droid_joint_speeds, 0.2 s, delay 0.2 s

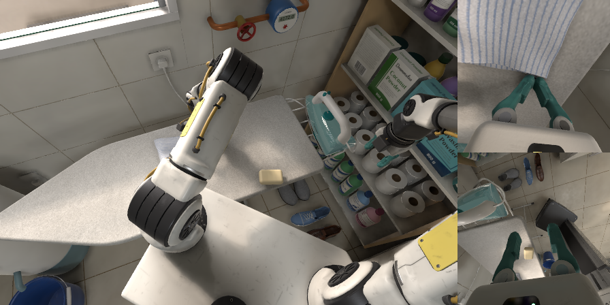R joints 31 31 31 107 -21 47 -124, 464 -212 1080, 0 0 -100, -71 -70 0, 44. L joints -8 65 -35 101 62 36 70, 428 328 899, 0 0 -100, 70 71 0, 0. Torso joints 798. Camera 3 28 1681, 43 20 -88, 42 -91 0

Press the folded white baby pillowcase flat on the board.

[0.00, 0.00, 0.00, 0.00, 0.00, 0.00, 0.00, 0.39, 0.01, -0.13, -0.18, -0.08, -0.20, 0.23, 0.09, 1.00, 0.000]
